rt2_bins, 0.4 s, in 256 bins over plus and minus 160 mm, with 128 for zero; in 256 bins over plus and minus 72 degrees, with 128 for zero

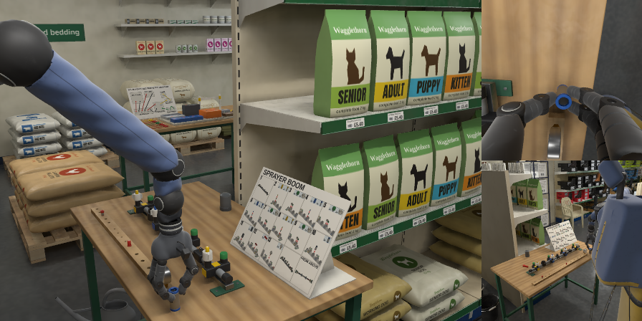R 48 -880 909, 0 0 -100, -72 69 0, 17, tips 0 -20 177, 15 18 178, -15 21 178. Base. Camera -946 -1317 1584, 93 23 -28, 24 -97 -1

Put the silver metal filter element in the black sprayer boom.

0 128 128 140 128 128 128 252 128 128 128 128 127 127 128 128 128 128 128 128
